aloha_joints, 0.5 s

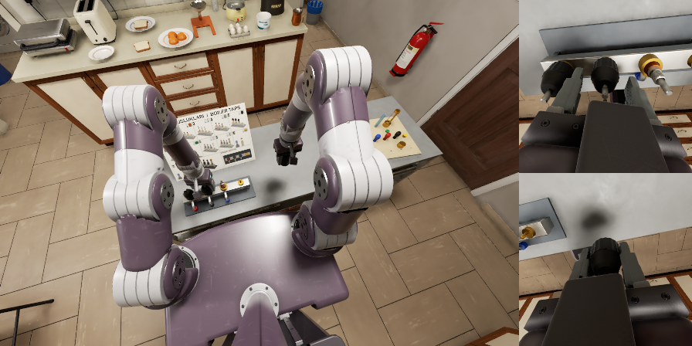R joints 7 12 40 106 -1 22 -6, 373 -230 1045, 0 -1 -100, 0 -100 1, 41. L joints -12 55 -3 124 2 4 -5, 384 119 951, 0 0 -100, -25 -97 0, 63. Torso joints 858. Base. Camera 5 -19 1714, 45 -12 -89, -27 -96 0
[-0.209, 0.965, -0.061, 2.168, 0.038, 0.072, -0.083, 0.67, 0.123, 0.206, 0.704, 1.844, -0.019, 0.388, -0.100, 0.44, 0.858, 0.000, 0.000, 0.000]

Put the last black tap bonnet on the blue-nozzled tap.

[-0.157, 0.761, -0.094, 2.270, 0.012, 0.197, -0.008, 0.67, -0.137, 0.236, 0.703, 1.818, -0.006, 0.383, 0.138, 0.40, 0.858, 0.000, 0.000, 0.000]
